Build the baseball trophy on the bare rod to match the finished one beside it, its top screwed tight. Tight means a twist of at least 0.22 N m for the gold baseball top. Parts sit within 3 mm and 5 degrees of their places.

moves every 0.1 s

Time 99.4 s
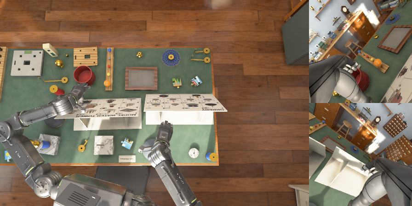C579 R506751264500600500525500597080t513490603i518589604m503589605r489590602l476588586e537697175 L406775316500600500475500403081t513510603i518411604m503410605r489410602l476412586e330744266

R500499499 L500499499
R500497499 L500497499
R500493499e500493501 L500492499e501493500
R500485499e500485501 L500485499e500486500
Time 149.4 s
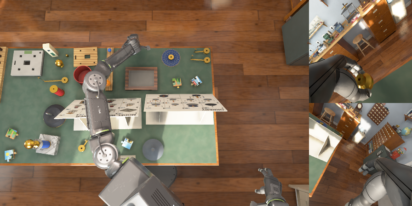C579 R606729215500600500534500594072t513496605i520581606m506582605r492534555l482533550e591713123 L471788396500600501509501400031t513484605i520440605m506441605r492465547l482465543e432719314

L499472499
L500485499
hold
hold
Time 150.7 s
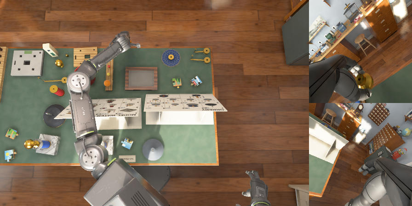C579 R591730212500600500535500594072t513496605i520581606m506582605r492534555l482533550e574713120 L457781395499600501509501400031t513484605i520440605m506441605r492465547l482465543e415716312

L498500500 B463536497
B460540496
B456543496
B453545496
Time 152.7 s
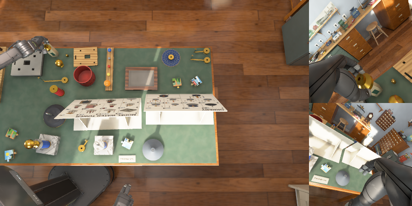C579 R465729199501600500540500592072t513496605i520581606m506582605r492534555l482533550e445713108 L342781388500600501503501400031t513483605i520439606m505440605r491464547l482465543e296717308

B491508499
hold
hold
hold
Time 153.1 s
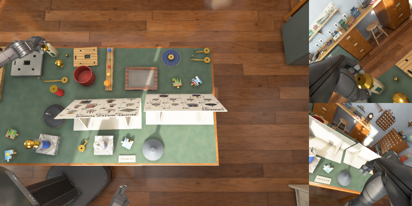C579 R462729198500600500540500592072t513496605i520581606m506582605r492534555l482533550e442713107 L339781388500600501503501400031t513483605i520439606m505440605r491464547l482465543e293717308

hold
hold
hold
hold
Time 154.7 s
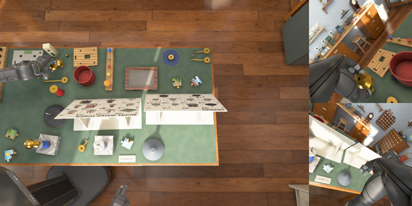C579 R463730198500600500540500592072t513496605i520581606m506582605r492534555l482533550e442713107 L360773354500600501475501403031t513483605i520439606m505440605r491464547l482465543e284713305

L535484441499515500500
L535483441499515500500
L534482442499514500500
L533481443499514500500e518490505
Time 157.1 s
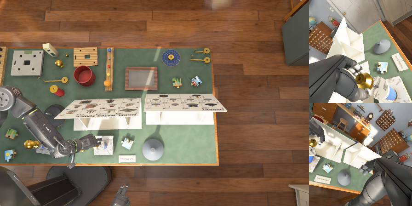C579 R463730198500600500540500592072t513496605i520581606m506582605r492534555l482533550e442713107 L422774251500600500407500463031t512483605i520439606m505441605r491464547l482465543e352702295

L500506499t501483496i499511497m501506498
Lt501486497i499509498m501505499
hold
hold
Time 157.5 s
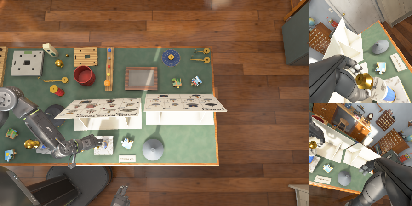C579 R463730198500600500540500592072t513496605i520581606m506582605r492534555l482533550e442713107 L423776251501600499407500464031t512483605i520439606m505440605r491464547l482465543e353704295

Lt502486497m500506498
L498499500
hold
hold
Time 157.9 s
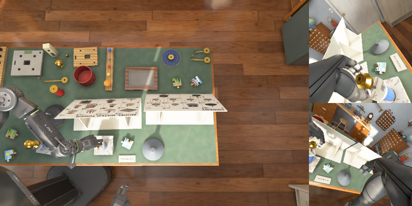C579 R463730198500600500540500592072t513496605i520581606m506582605r492534555l482533550e442713107 L423776251501600499407501464031t512484605i520439606m505440605r491464547l482465543e353704295

L497499501
hold
hold
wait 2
L498501500501500500500
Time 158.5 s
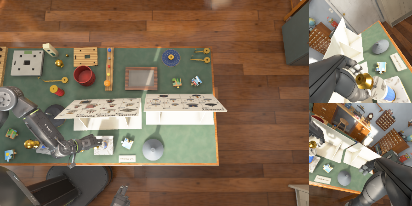C579 R463730198500600500540500592072t513496605i520581606m506582605r492534555l482533550e442713107 L422776251501600499407501464031t512484605i520439606m505440605r491464547l482465543e352704296

L498503501501500501500
L498505501501500501500
L498504500
L498504500
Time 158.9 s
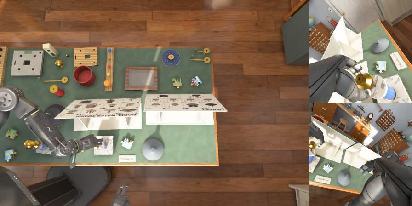C579 R463730198500600500540500592072t513496605i520581606m506582605r492534555l482533550e442713107 L422777252500600500407500464031t512484605i520439606m505440605r491464547l482465543e353704295

L498504500t503485497
L498504500
L499505500
L499505500
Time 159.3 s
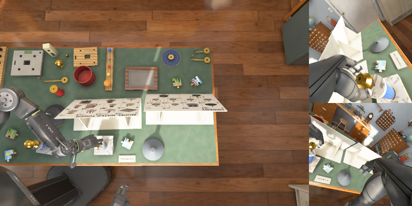C579 R463730198500600500540500592072t513496605i520581606m506582605r492534555l482533550e442713107 L422778252500600500407500464031t514484605i520439606m505441605r491464547l482465543e353705295

L499506500
L498507500
L498509500t501483496i499510498
L499499500t501480495i498511497m500507498
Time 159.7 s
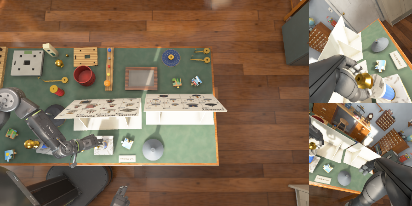C579 R463729198500600500540500592072t513496605i520581606m506582605r492534555l482533550e442713107 L422780252500600501407501464031t514484604i520440606m505441605r491464547l482465543e353706296

hold
hold
hold
hold
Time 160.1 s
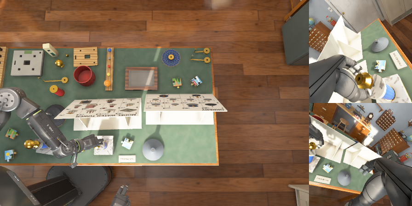C579 R463730198500600500540500592072t513496605i520581606m506582605r492534555l482533550e442713107 L423779252500600500407500464031t513483604i520439605m505441605r491464547l482465543e353706296

hold
L498499500t501486497i500509498m500506498
hold
L498500500
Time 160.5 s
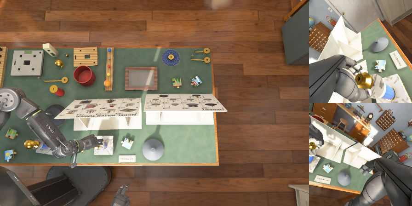C579 R463730198500600500540500592072t513496605i520581606m506582605r492534555l482533550e442713107 L422779252500600500407500464031t513484604i520439605m505441605r491464547l482465543e353706296

L498502500
L498504500
L498506500
L498507500t501485497
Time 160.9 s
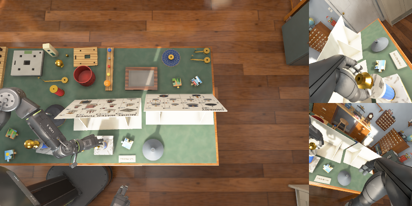C579 R463730198500600500540500592072t513496605i520581606m506582605r492534555l482533550e442713107 L422780252500600500407500464031t513483604i521439605m505441605r491464547l482465543e353707296

L498507499t501483496i498510498m500507498
L498506499t501481496i498511498m500508498
L498506499t501483496i498510498m500507498
L498506500t501481495i498511497m499508497
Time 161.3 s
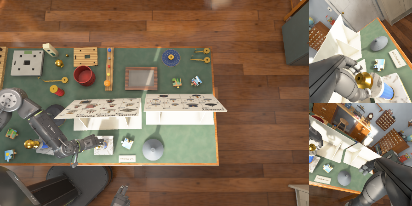C579 R463730198500600500540500592072t513496605i520581606m506582605r492534555l482533550e442713107 L422783252500600500407500464031t513483604i521439606m505440605r491464547l482465543e354709295

L498506500t501487497i499509498m500506498
L498507500t501485497i499510498m500507498
L499506500t502483496i499511498m500508498
L499506500t502481495i498512497m500509497
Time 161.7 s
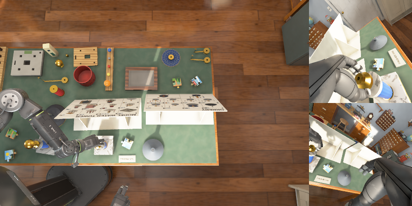C579 R463730198500600500540500592072t513496605i520581606m506582605r492534555l482533550e442713107 L422785252500600500407500464031t512483604i521439605m505440605r491464547l482465543e354710295

L498505500t501486497i498509498m500506498
L498506500t501487497
L498506500
L499505500
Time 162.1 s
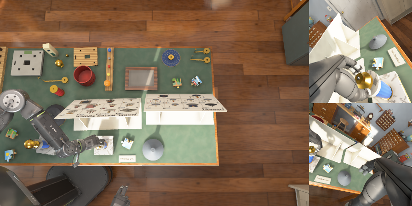C579 R463730198500600500540500592072t513496605i520581606m506582605r492534555l482533550e442713107 L422787252500600500407500464031t512483604i520438605m505440605r491464547l482465543e354712295

hold
L498501500
L498500500
hold
Lt501484497i499510498m500507498
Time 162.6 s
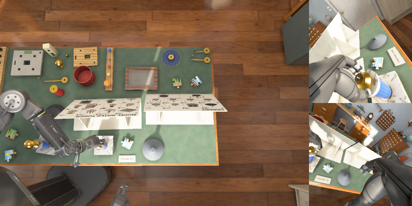C579 R463730198500600500540500592072t513496605i520581606m506582605r492534555l482533550e442713107 L422788252500600500407500464031t512483604i520439605m505440605r491464547l482465543e354713295

Lt501487497i499509498m500506498
Lt500495499i500503499m500502499
Lt500501500i500499500m500499500
Lt500501500m500499500
